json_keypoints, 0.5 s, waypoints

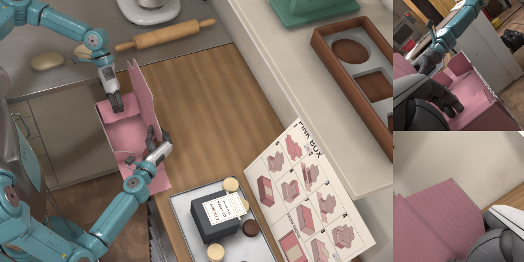R 521 11 1011, 9 99 -6, 100 -9 4, 0, tips 15 38 124, 22 50 125, 2 50 125. L 428 183 973, 1 -13 -99, -12 98 -13, 52, tips 15 -17 125, 21 -82 126, 4 -86 125. Base. Camera 242 -851 2353, 25 50 -83, 93 -37 6
{"right": {"points": [509.9, -108.1, 1017.8, 510.9, 12.1, 1010.4, 530.8, 10.3, 1011.3], "thumb": [15.5, 37.8, 124.0], "index": [22.3, 49.5, 125.4], "middle": [1.7, 49.5, 125.2]}, "left": {"points": [426.5, 198.4, 1091.6, 423.9, 218.2, 967.9, 432.4, 147.5, 977.3], "thumb": [15.0, -17.4, 124.8], "index": [21.2, -82.4, 125.5], "middle": [4.0, -86.1, 125.3]}, "base": [0.0, 0.0, 0.000]}

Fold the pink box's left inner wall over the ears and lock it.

{"right": {"points": [510.3, -107.2, 1016.9, 511.1, 12.9, 1009.0, 531.0, 11.2, 1009.9], "thumb": [15.3, 64.1, 112.0], "index": [18.4, 31.4, 116.9], "middle": [4.7, 38.5, 119.2]}, "left": {"points": [432.9, 190.3, 1079.2, 431.2, 213.2, 957.3, 434.9, 150.2, 961.8], "thumb": [15.3, -22.3, 123.9], "index": [21.2, -77.3, 125.4], "middle": [4.0, -83.6, 125.3]}, "base": [0.6, -0.2, 0.000]}
